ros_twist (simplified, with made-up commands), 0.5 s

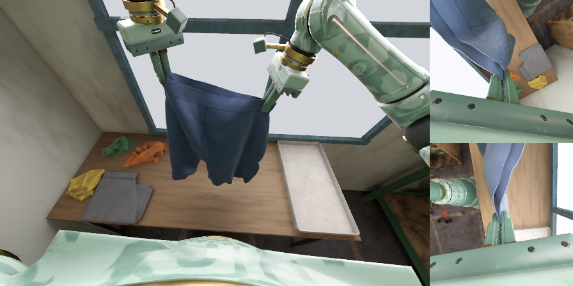R 454 -102 1364, -3 26 -96, 99 12 0, 3. L 444 162 1438, 0 0 -100, -66 75 0, 3. Base. Head 5 52. Camera 88 7 1650, 61 5 -79, 9 -100 0

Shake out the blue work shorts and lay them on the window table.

right_twist: {linear: {x: -0.001, y: -0.038, z: 0.045}, angular: {x: -0.20, y: -0.02, z: -0.07}}
right_gripper: {position: 0.000}
left_twist: {linear: {x: 0.000, y: 0.000, z: -0.014}, angular: {x: 0.00, y: 0.00, z: 0.68}}
left_gripper: {position: 0.000}
cmd_vel: {linear: {x: 0.000, y: 0.000}, angular: {z: 0.000}}
head: {pan: 0.00, tilt: 0.00}
